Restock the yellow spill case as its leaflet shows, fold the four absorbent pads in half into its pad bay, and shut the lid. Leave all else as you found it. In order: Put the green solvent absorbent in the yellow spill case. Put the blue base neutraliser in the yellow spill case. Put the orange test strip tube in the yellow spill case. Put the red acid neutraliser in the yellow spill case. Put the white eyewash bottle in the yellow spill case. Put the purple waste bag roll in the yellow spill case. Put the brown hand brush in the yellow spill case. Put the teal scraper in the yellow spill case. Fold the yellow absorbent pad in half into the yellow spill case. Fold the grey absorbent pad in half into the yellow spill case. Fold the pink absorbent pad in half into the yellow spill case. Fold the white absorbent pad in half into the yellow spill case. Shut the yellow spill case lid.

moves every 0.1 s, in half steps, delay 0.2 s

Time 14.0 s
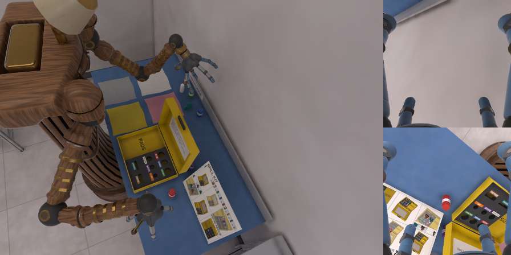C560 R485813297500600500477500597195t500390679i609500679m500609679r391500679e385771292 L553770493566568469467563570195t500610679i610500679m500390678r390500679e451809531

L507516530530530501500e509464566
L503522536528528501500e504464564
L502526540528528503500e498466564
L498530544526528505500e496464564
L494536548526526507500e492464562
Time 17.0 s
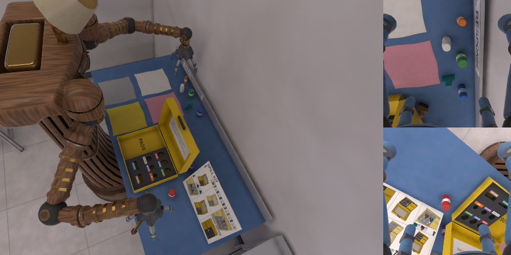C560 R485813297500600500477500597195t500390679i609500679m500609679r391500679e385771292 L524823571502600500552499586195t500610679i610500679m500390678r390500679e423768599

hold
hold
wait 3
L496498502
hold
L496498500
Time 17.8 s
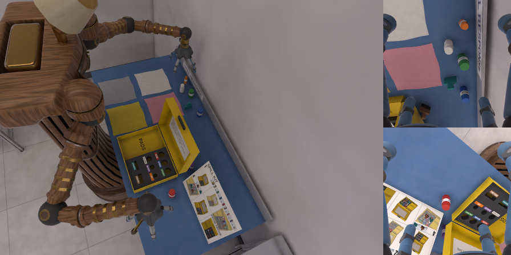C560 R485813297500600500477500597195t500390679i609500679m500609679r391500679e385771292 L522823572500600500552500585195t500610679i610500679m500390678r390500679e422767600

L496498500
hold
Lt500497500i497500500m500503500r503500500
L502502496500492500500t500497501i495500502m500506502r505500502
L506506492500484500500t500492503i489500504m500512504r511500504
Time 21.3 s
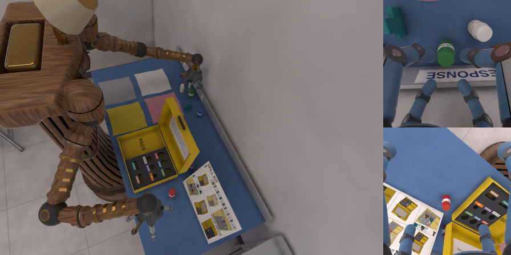C560 R485813297500600500477500597195t500390679i609500679m500609679r391500679e385771292 L545857550499600500408499540061t500541678i539500678m500461678r461500678e443793569

L498500502t500500501i499500500m500501500r501500500
L498500502t500502501i505500502m500495502r495500502
hold
hold
L498510502500498500500e504496500
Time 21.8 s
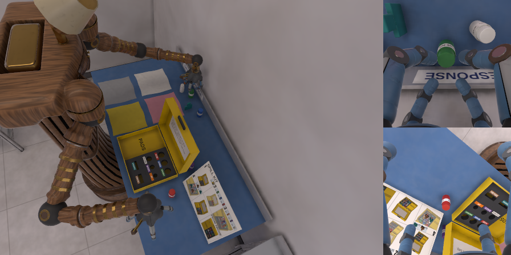C560 R485813297500600500477500597195t500390679i609500679m500609679r391500679e385771292 L545859550500600500407500538058t500540679i537500678m500462678r463500678e443793568

L498522502i501500500r499500500e504498498
L498532500
L500536498
L500538500
L498536502
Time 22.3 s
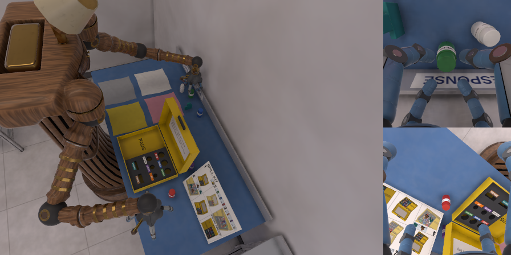C560 R485813297500600500477500597195t500390679i609500679m500609679r391500679e385771292 L545864550499600500407499537062t500541679i541500679m500460679r459500679e443794568

L498530502
L498520502
L498510502
hold
hold
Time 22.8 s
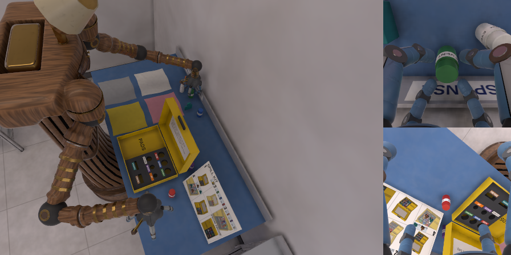C560 R485813297500600500477500597195t500390679i609500679m500609679r391500679e385771292 L546872550499600500407499537062t500541679i541500679m500460679r459500679e443796565

Lt500497500i497500500m500503500r503500500
Lt500495500i495500500m500505500r505500500
Li495500500m500505500r505500500
Lt500495500i494500500m500505500r506500500
Lt500495500i494500500m500505500r506500500
Lt500495500i494500500m500505500r506500500
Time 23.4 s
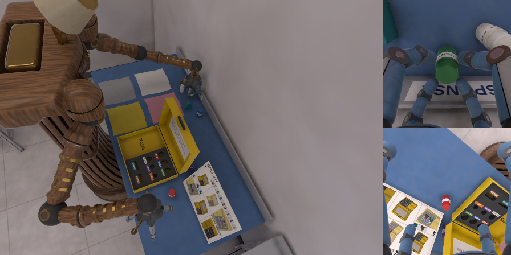C560 R485813297500600500477500597195t500390679i609500679m500609679r391500679e385771292 L546872550499600500407499537053t500536679i536500679m500464679r464500679e443796565

Lt500495500i494500500m500505500r506500500
Lt500495500i494500500m500505500r506500500
Lt500495500i494500500m500505500r506500500
Lt500495500i494500500m500506500r506500500
Lt500498500i499500499m500506500r501500499
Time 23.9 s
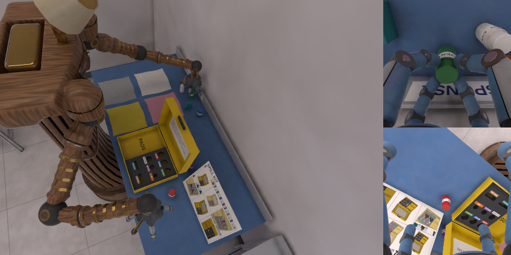C560 R485813297500600500477500597195t500390679i609500679m500609679r391500679e385771292 L546872550499600500407499537038t500528679i528500679m500471679r472500679e443796565

Lt500495497i491500495m500508496r510500495
Lt500490494i482500490m500516491r518500490
Lt500485492i476500487m500522487r524500487
hold
hold
L496476502
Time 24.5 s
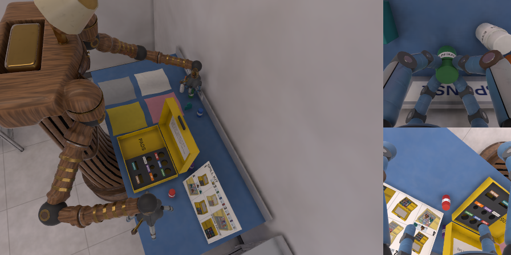C560 R485813297500600500477500597195t500390679i609500679m500609679r391500679e385771292 L546873550499600500407499537032t500526678i525500679m500474679r474500679e443796565

L494452502
L490432500
L482424495e495486522
L467420483e487490523
L451424472e477502515
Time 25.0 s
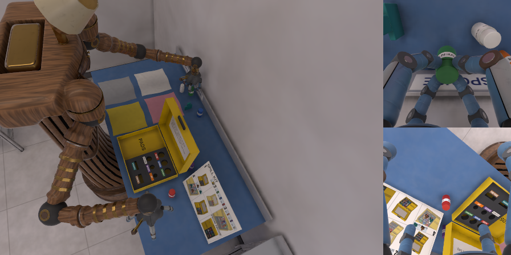C560 R485813297500600500477500597195t500390679i609500679m500609679r391500679e385771292 L545862550500600500407500537032t500526678i525500679m500474679r474500679e442795567

L441432464e472506513
L434440463e473490531
L428452461e472470551
L422468457e472456559
L418486455498500502500e472450561
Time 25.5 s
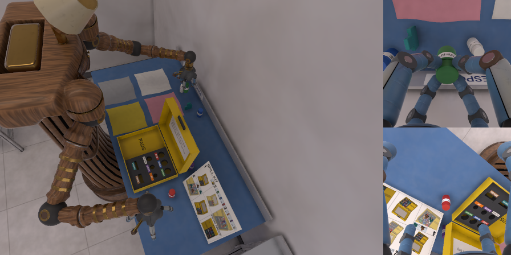C560 R485813296500600500477500597195t500390679i609500679m500609679r391500679e385771292 L531843541501600501407501537032t500526678i525500679m500474679r474501679e434795573

L414496453e474448559
L414498453e478448553
L414498453e477472531
L412498453i479500489r523499488e471496515
L410500453e475486519
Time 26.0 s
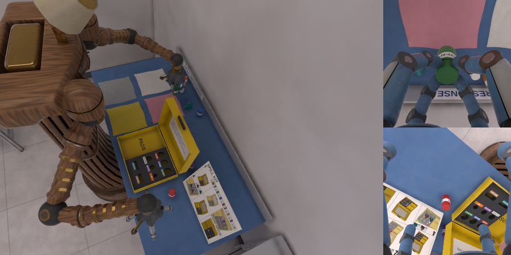C560 R485813297500600500477500597195t500390679i609500679m500609679r391500679e385771292 L509840528501600501407501537032t500526678i525500679m500474679r474501679e426782589

L412500455e479484517
L414502455e476504505
L414502451e486496509
L414502449e499482514
R498498502 L416502449e500494504
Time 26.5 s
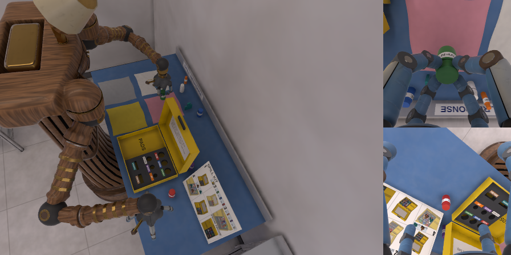C560 R485813297500600500477500597195t500390679i609500679m500609679r391500679e385771292 L486841515501600501407501536032t500526678i525500679m500474679r474501679e418781593

L418502447
L426500439e522506487
L435500430e549496484
L443502426e559506472
L447504424e571504465
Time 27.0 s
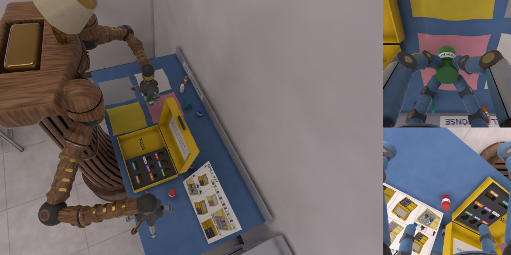C560 R485813297500600500477500597195t500390679i609500679m500609679r391500679e385771291 L465841500501600500407501537032t500525678i525500679m500474679r474501679e418780594

L447504424e570512453
L449502424e574514445
L451504422e578516437
L459504420e567530425
L477506413498504502500
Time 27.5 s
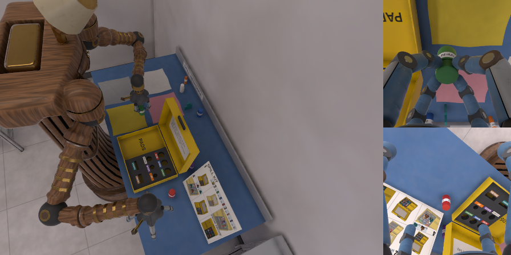C560 R485813297500600500477500597195t500390679i609500679m500609679r391500679e385771291 L451842478500600501407500536032t500525678i525500679m500474679r474501679e437783583

L497506410498508502500
L519508411498508500500
L533508415498508498500
L537506419498510498500m499521488r523498488e549508416
L537504421498510498500e575470421
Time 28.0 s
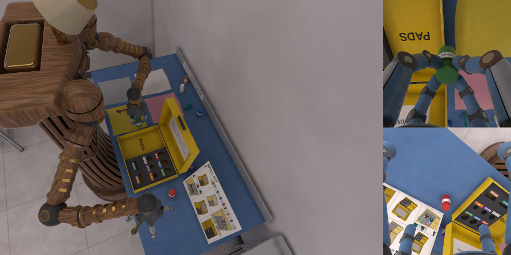C560 R485813297500600500477500597195t500390679i609500679m500609679r391500679e385771291 L450844454499600500409499541032t500525678i525501679m500474679r474501679e453793559

L537504419498510498500e597436422
L541504414498510498500e581444419
L541502414498510498500e551472420
L539504418496510498500e531488423
L539504420496510500500e525490425
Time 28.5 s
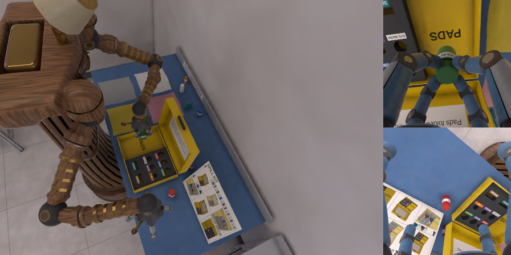C560 R485813297499600500477500597195t500390679i609500679m500609679r391500679e385771291 L461846431500600501413499549032t500525678i525501679m500474678r474501679e473785535

L541504420498510498500e523488423
L543504418498510498500e523484421
L547504418496510498500e521480421
L555502422496510498500e517476427
L563502427496508498500e515474429
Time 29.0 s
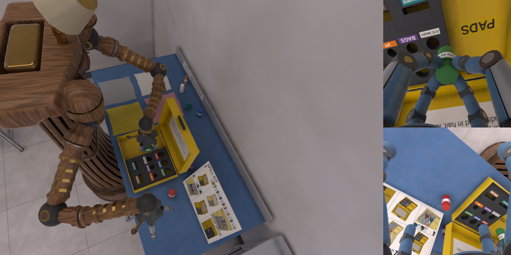C560 R485813297500600500477500597195t500390679i609500679m500609679r391500679e385771291 L472848408499600501418499557032t500525678i525501679m500474678r474501679e480782513

L572504437498508498500
L574506443498508496500
L576506447496506496500
L578508449496506498500e498490440
L572514457498506498500e496490442
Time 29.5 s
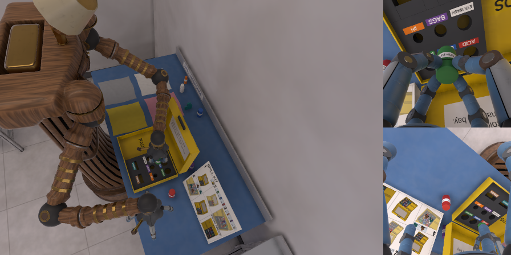C560 R485813297500600500477500597195t500390679i609500679m500609679r391500679e385771291 L490850389499600501423499563032t500525678i525501679m500474678r474501679e484776494

L557524466498504496500e496488448
L537530481498502496500
L516534495
L504524504t500486492r523497488
hold
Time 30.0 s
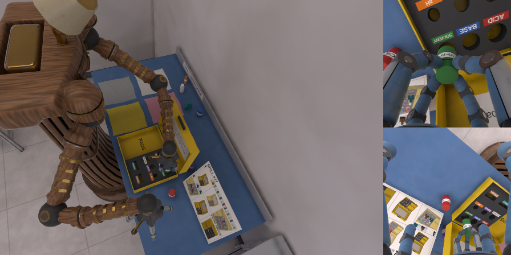C560 R485813296500600500477500597195t500390679i609500679m500609679r391500679e385771292 L504857379499600501425499566032t500525678i525501679m500474678r474501679e483773480

hold
hold
hold
hold
L496504502
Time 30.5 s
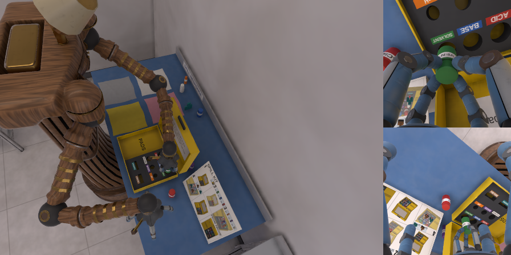C560 R485813297500600500477500597195t500390679i609500679m500609679r391500679e385771292 L505859379500600500425500566031t500525678i525500679m500474678r474500679e482775481

L496510502500502498500
L494514500t500487493m498522488
L494514500
L496516500
L498514502
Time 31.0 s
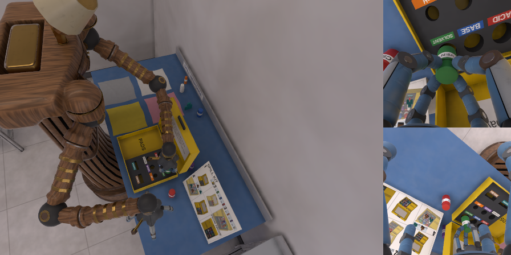C560 R485813297500600500477500597195t500390679i609500679m500609679r391500679e385771292 L504862379501600500426501567031t500525678i525500679m500474678r474500679e481776480

L496514504
L496512504
L498506502
hold
hold
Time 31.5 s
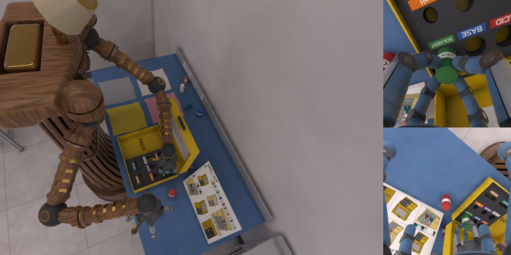C560 R485813297500600500477500597195t500390679i609500679m500609679r391500679e385771292 L504866379500600500426500567031t500525678i525500679m500474678r474500679e480778480

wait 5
L498504502
L498510502
L496514502
L496516502
L496514502i480499490m497522488r523497488
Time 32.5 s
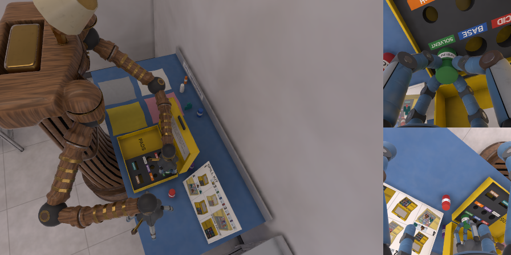C560 R485813297500600500477500597195t500390679i609500679m500609679r391500679e385771292 L504868379501600500426501567031t500525678i525500679m500474678r474500679e479778479

L496512502t500490495i484499493m498517491r518498491
Lt500497499i495500498m499506498r506499498
Lt500501500i501500500m500499500r499500500
Lt500501500r499500500
Lt500502499i502500499m500499499r499500499
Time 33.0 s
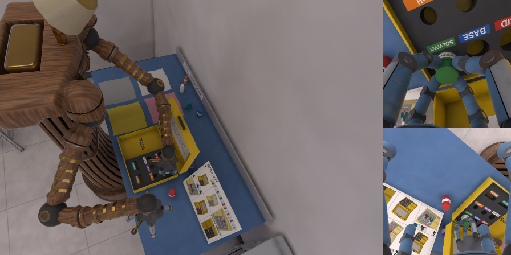C560 R485813297500600500477500597195t500390679i609500679m500609679r391500679e385771292 L504871379501600500426500567032t500525678i525500679m500473679r474500679e478780479

Lt500502499i502500499m500498499r498500499
Lt500506500i507500500m500495500r494500500
Lt500509501i510500500m500490500r489500500
Lt500508501m500492500r492500500
Lm500495500
hold
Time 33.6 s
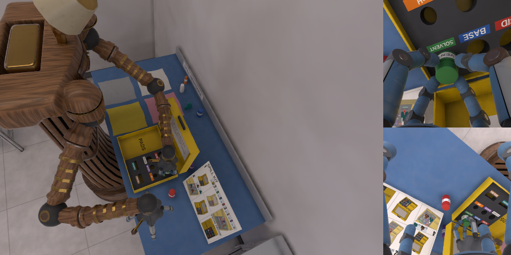C560 R485813297500600500477500597195t500390679i609500679m500609679r391500679e385771292 L504871379501600500426501567046t500533678i533500678m500467679r467500679e478780479

hold
Lt500501500
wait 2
L496478500e510484494
L494456500
L490436502
L480428509
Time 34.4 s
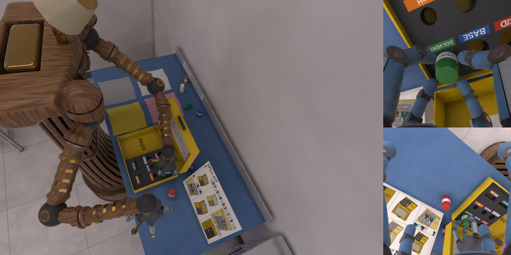C560 R485813297500600500477500597195t500390679i609500679m500609679r391500679e385771292 L504870379501600500426501567056t500538679i538500678m500462679r462500679e479779479

L461434524500496502500
L441448538502494502500e510498542
L430464551502494500500e504508550
L426476557502494500500e496518552
L422484559502494502500e492522550
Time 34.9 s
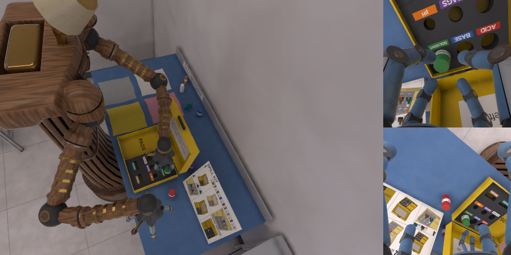C560 R485813297500600500477500597195t500390679i609500679m500609679r391500679e385771292 L496853383501600499424501565056t500538679i538500678m500462679r462500679e483776488

L422486559502494502500e490522548
L428488565502492502500e488522553
L437490575502492502500t500501500i501500500m500499500r499500500e486522561
L447492582502494502500e483520567
L453494586502494502500e481518571
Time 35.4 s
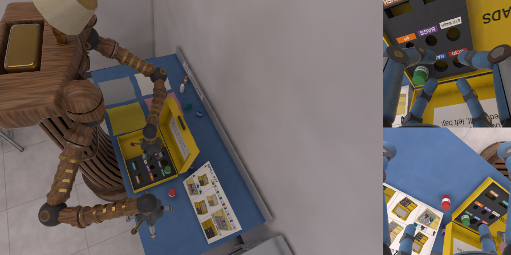C560 R485813297500600500477500597195t500390679i609500679m500609679r391500679e385771292 L477848399502600499420502560056t500538679i538500678m500462679r462500679e481782504

L455496586502494502500m500499500e479514573
L457496588502494502500t500501500i501500500m500499500r499500500e479512573
L457494588502494502500e477508573
L457494586502494502500t500501500i502500500m500499500r498500500e473506573
L457492586502494502500m500499500r499500500e487480575
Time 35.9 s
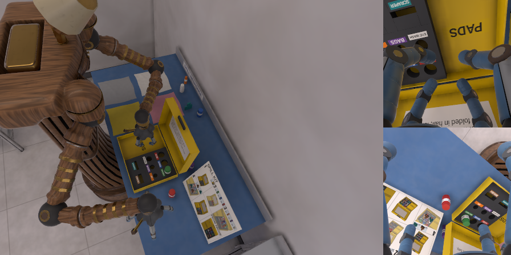C560 R485813297500600500477500597195t500390679i609500679m500609679r391500679e385771292 L465846422502600499417502555058t500539679i539500678m500461679r461500679e475786526

L457492588502494502500t500501500m500498500r499500500e499460574
L459494588502494502500m500499500e489466576
L459496588502494502500t500501500i501500500m500499500r499500500e473482577
L457496586502492502500m500499500e465486577
L459494586502492502500
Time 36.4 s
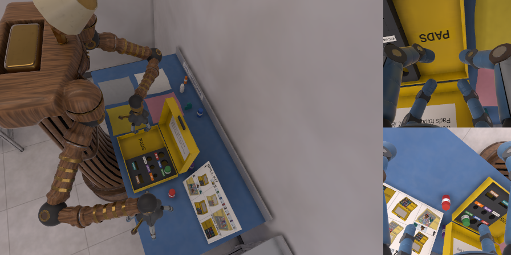C560 R485813297500600500477500597195t500390679i609500679m500609679r391500679e385771292 L454844445501600499414502551061t500540679i540500678m500459679r460500679e470782548

L473494589502494502500
L492494594502494502500
L512494592502494502500
L527494587502494502500
L537494585e453436578
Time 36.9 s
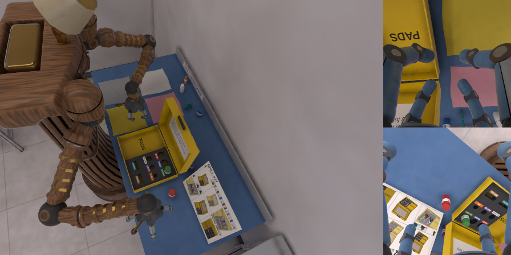C560 R485813297500600500477500597195t500390679i609500679m500609679r391500679e385771292 L447843469501600499411501545063t500541679i541500679m500459679r459500679e457775573

L543496584500496500500e449432574
L547496584500494500500
L547494582500494500500
L549494576500496500500
L553496570500496500500
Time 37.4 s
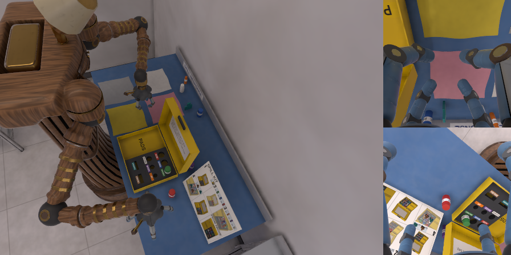C560 R485813297500600500477500597195t500390679i609500679m500609679r391500679e385771292 L457842492500600500409500541063t500541679i541500679m500459679r459500679e442758594

L562498562502496498500
L572502553
L580502541500498500500e510476502
L585502535e522480495
L587500531e526486491
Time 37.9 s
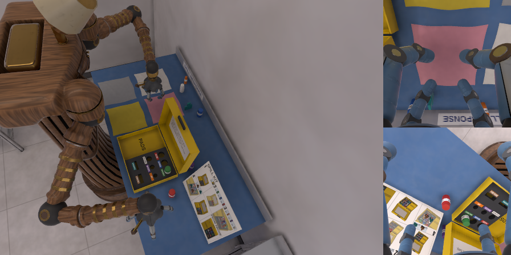C560 R485813297500600500477500597195t500390679i609500679m500609679r391500679e385771291 L474841510500600500407500538063t500541679i541500679m500459679r459500679e433748603

L587498531e528488489
L587500531e528488489
L585504531
L587504533
L587504533
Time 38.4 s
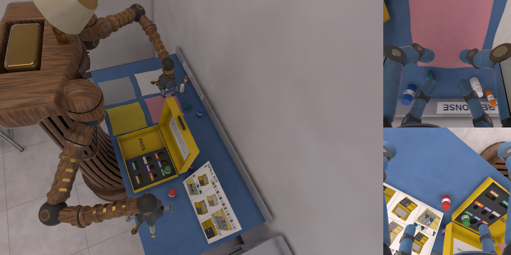C560 R485813297500600500477500597195t500390679i609500679m500609679r391500679e385771292 L498842518499600500407499537063t500541679i541500679m500459679r459500679e440743600

L589506523e541498474
L588508511e551498466
L588510491
L583510473
L576512459
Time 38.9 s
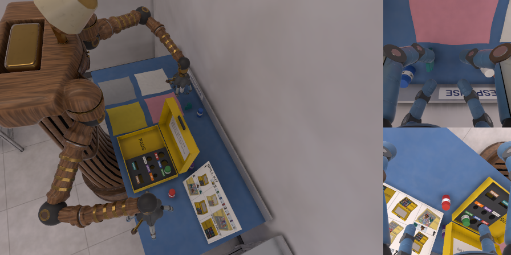C560 R485813297500600500477500597195t500390679i609500679m500609679r391500679e385771292 L523844524499600500407499537063t500541679i541500679m500459679r459500679e451743593

L574510451
L574512449e563510431
L576514451e561508428
L574518453e557510424
L568524455
